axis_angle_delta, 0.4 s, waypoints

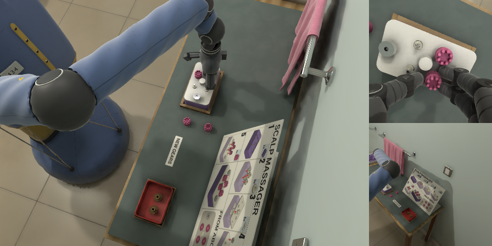R 688 289 85, 0 0 -100, -47 88 0, 24, tips 0 -23 175, 15 22 177, -15 23 177. Camera 942 -239 1114, -23 30 -93, 87 48 -5

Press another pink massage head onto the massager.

position: 0.1 0.0 0.4; gripper: 2.7; thumb: 0.0 -0.2 0.1; index: 0.0 0.2 0.0; middle: 0.0 0.1 0.1
